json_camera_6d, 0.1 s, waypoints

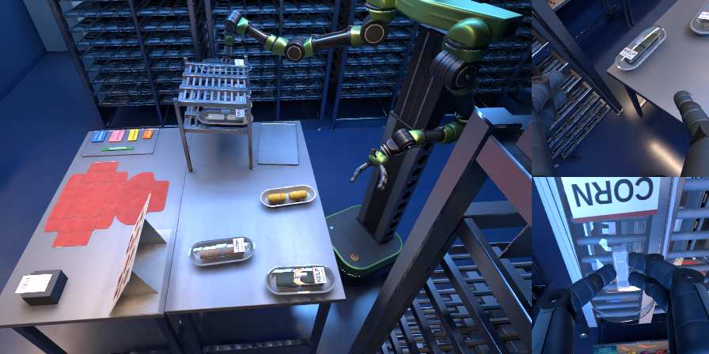R -223 -658 1812, -23 75 62, 14 66 -74, 10, tips 0 -12 144, 12 15 146, -12 15 146. L 424 26 1366, -46 87 -18, -67 -21 71, 116, tips 0 68 146, 12 -66 147, -12 -66 147. Base. Camera 1289, 0 -72 -69
{"right": {"position": [-0.223, -0.658, 1.812], "rotation": [0.964, 0.081, 0.253, 0.140, 0.657, -0.741], "gripper": 0.010, "thumb": [0.000, -0.012, 0.144], "index": [0.012, 0.015, 0.146], "middle": [-0.012, 0.015, 0.146]}, "left": {"position": [0.424, 0.026, 1.366], "rotation": [-0.583, -0.448, -0.678, -0.668, -0.212, 0.713], "gripper": 0.116, "thumb": [0.000, 0.068, 0.146], "index": [0.012, -0.066, 0.147], "middle": [-0.012, -0.066, 0.147]}, "base": [0.000, 0.000, 0.000]}

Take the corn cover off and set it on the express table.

{"right": {"position": [-0.222, -0.680, 1.756], "rotation": [0.964, 0.080, 0.254, 0.140, 0.657, -0.740], "gripper": 0.000, "thumb": [0.000, 0.015, 0.129], "index": [0.012, -0.008, 0.135], "middle": [-0.012, -0.008, 0.135]}, "left": {"position": [0.424, 0.026, 1.366], "rotation": [-0.580, -0.445, -0.682, -0.671, -0.214, 0.710], "gripper": 0.116, "thumb": [0.000, 0.067, 0.146], "index": [0.012, -0.066, 0.146], "middle": [-0.012, -0.066, 0.147]}, "base": [0.000, 0.000, 0.001]}
